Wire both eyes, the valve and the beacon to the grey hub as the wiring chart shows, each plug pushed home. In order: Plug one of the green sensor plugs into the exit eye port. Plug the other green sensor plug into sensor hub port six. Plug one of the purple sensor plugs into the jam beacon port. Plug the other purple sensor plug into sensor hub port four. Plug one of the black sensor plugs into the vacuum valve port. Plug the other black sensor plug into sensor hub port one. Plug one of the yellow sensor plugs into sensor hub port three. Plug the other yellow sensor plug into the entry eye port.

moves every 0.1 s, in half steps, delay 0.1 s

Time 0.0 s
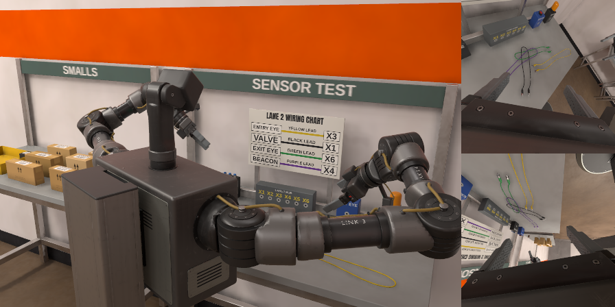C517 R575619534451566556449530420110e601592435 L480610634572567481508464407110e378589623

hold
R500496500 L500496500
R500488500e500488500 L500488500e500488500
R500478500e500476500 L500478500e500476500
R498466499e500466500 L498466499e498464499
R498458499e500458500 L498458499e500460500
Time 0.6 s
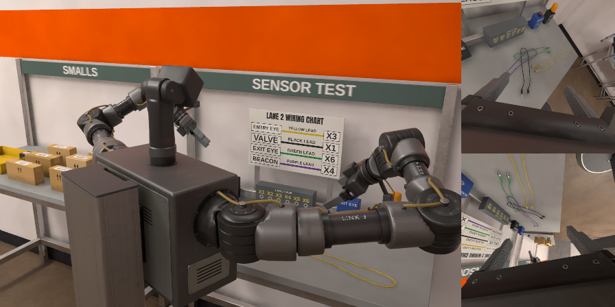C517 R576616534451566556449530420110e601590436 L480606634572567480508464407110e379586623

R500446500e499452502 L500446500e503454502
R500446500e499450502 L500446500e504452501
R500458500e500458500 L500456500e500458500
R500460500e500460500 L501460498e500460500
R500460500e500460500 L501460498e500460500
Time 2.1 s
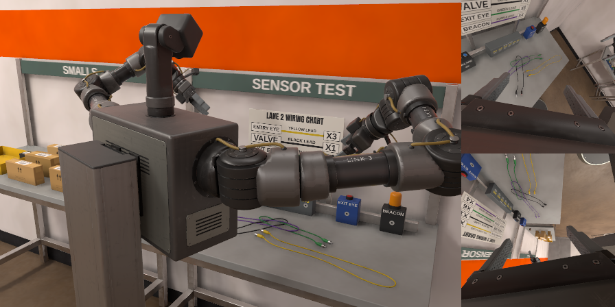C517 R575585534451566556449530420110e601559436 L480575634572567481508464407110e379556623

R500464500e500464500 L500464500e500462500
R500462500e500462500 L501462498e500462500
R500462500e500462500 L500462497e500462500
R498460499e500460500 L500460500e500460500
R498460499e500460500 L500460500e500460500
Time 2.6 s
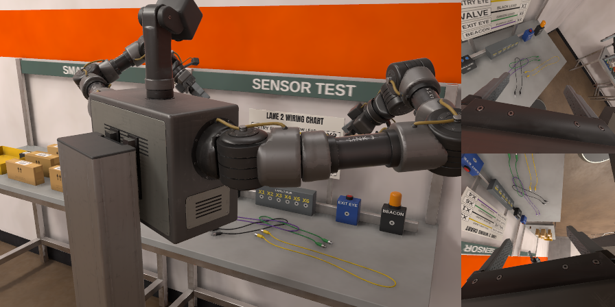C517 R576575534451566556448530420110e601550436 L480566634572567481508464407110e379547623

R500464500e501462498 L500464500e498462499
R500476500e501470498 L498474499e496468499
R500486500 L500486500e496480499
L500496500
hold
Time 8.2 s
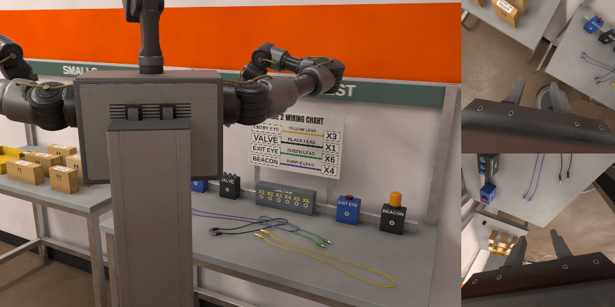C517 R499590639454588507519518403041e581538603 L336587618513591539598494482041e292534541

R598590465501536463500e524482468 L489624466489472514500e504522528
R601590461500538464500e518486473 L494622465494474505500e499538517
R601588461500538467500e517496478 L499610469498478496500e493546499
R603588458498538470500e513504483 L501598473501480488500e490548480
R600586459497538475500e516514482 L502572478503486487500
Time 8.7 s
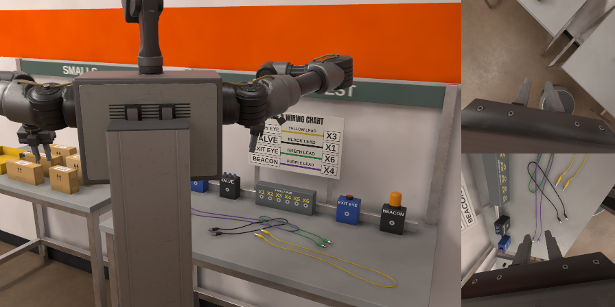C517 R524613629486598517491516402028e587535594 L334618610498594534600500505028e293539546

R600588459496538476500 L501550486501490488500
R599588457494538478500 L501524493
R599588457490538480500
R600588456487538485500 L502500501
R598588455481538488500
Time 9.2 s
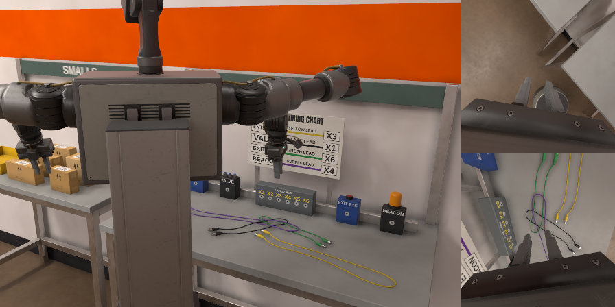C517 R549636619510599511462514409028e592543589 L334626607502594534599494511028e291545542

R594586454479538488500
R594588451476538489500
R591584451476536489500
R592584453476536489500
R583578458480532487500
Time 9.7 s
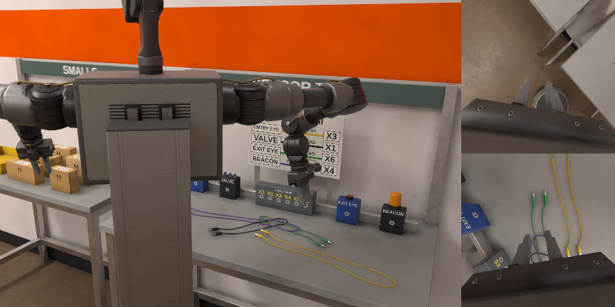C517 R573658606520597486435502424028e595553584 L334627607502594534599494511028e291545542

R572570462484526488500e492542507
R548556474491518493500
R526542482495510496500
R511520493
R501506498
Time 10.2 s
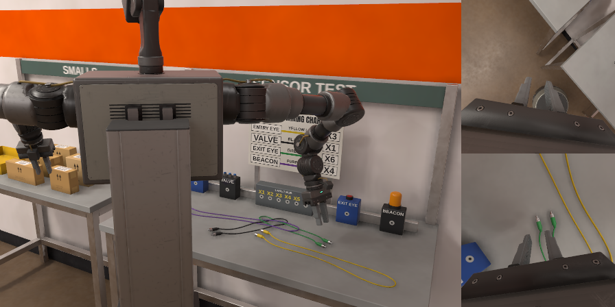C517 R587673599522593472423500437028e594562586 L334626607502594534599494511028e291545542

hold
hold
hold
R503520492500498500500
R508542483500496500500e498528496
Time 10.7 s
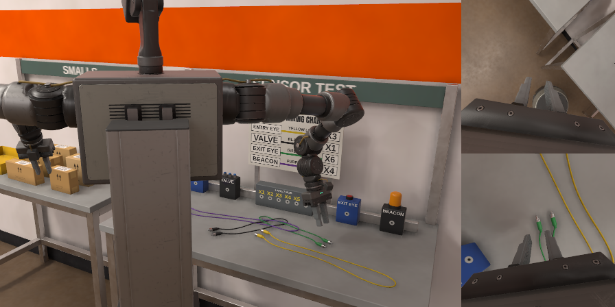C517 R587674599523593473423500437028e593562586 L334627607502594534599494511028e291545542

R512558479500494500500e495538496
R512562479500494500500e493536499
R511552483e492530501
R509536489
R504516495
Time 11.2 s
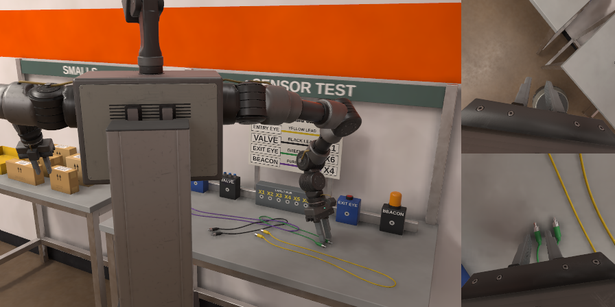C517 R589687594524593473425500434028e592570586 L334626607502594534599494511028e291545542

hold
R501504498
R501504498500500500473 L502498501
hold
hold
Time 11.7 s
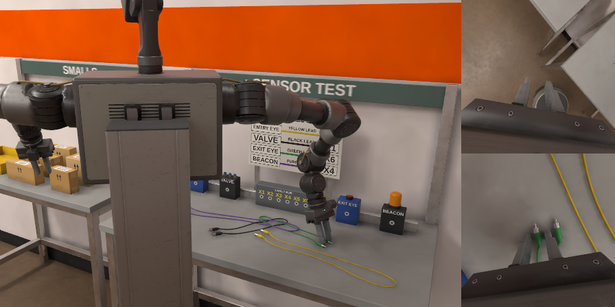C517 R589688594524593473425500433021e591571586 L334626607502594534599494511028e291545542

hold
hold
hold
R503484500
R503460500
R502428501506508499500
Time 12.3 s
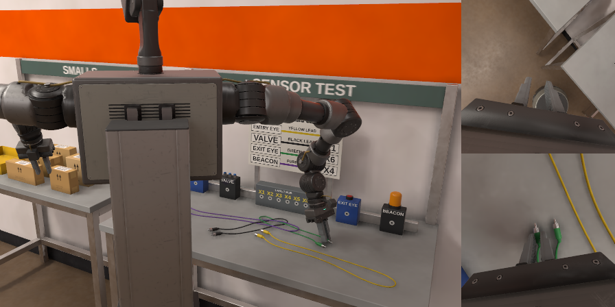C517 R590686594524593473425500433011e592571586 L334626607502594534599494511028e291545542

R503410502512520494500
R508424506529542489500
R513454510542564485500
R516476512551578486500
R519486515553580490500
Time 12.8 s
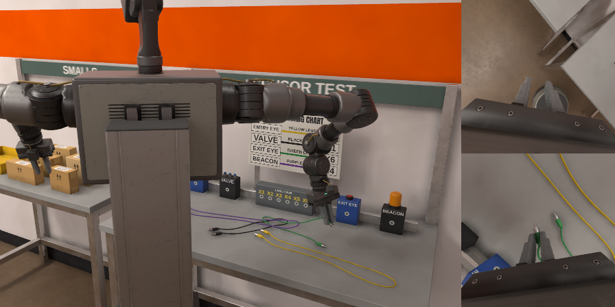C517 R591670596525596487409519464010e600561573 L334626607502594534599494511028e291545542

R519490515553582493500
R517490513551582496500
R514490511549582502500
R515490509545584507500
R517492511543584510500
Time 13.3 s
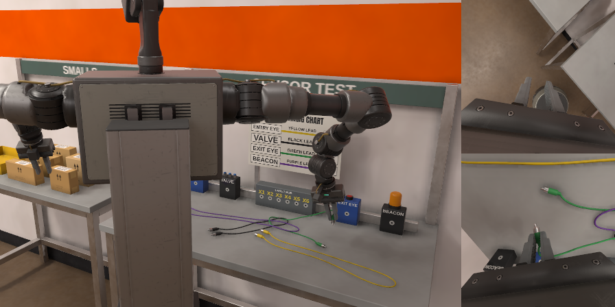C517 R596667599528595511412520543010e605557558 L334626607502594534599494511028e291545542

R517494511539584512500
R517496508536586515500
R515498507532586517500
R516498505529586518500
R518498506529586518500
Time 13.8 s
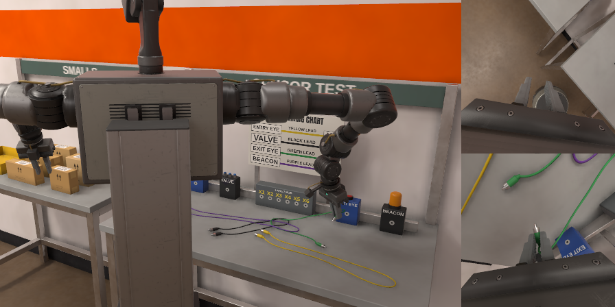C517 R600666601528594520466490594010e607555552 L334626607502594534599494511028e291545542

R518498506528586519500
R517500508527586521500
R515500507527586521500
R515500507527586521500
R516500505527586524500
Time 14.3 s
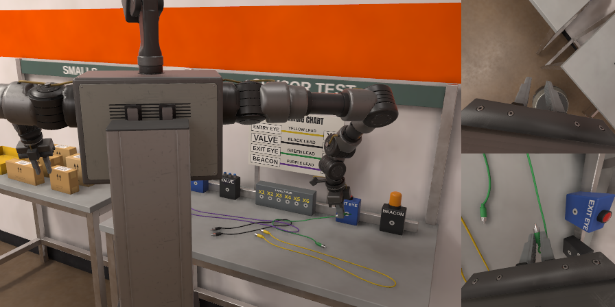C517 R604666603528593522543468584010e607554551 L334626607502594534599494511028e291545542

R515500507529586525500e499500484
R515498507529586528500e500500480
R515498507528584529500e500498480
R515500507527584531500e502496484
R514500508526584532500
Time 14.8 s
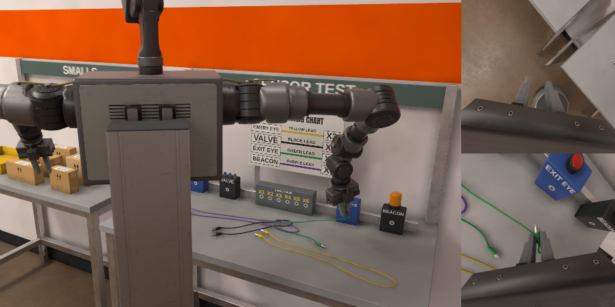C517 R608666604524594525593471522010e607554547 L334626607502594534599494511028e291545542

R514502508524580531500
R517504511521570529500
R525518520517556523500
R534530528513544520500 L500500500
R534534531507524511500
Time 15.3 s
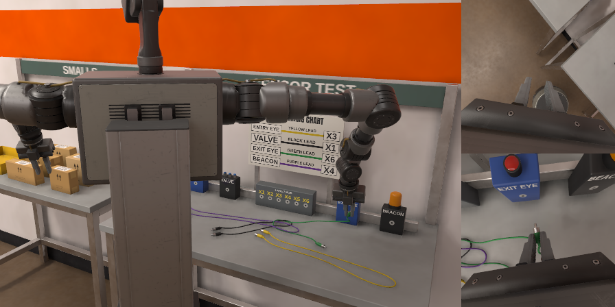C517 R613668608517594530592496460010e607554546 L334626607502594534599494511028e291545542

R528530529502510504500
R517518518
hold
hold
hold
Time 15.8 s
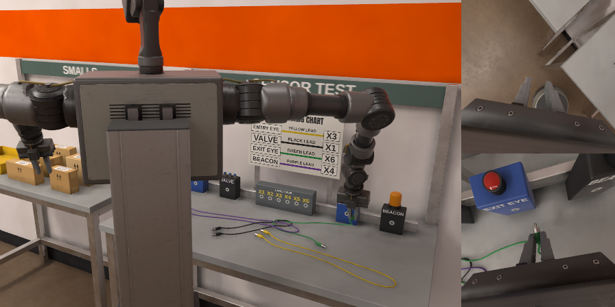C517 R618673613516594530588500453010e606557555 L334626607502594534599494511028e291545542

hold
R492508514
R482516529
R474522540
R473520542
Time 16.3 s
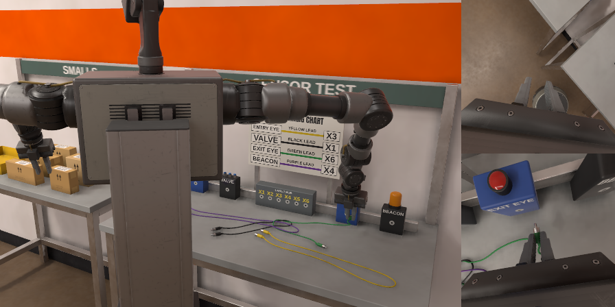C517 R616675616516594530588500453010e605558557 L334626607502594534599494511028e291545542

R483516538
R497510533
R506504525502500501500
R510500520
R509500517
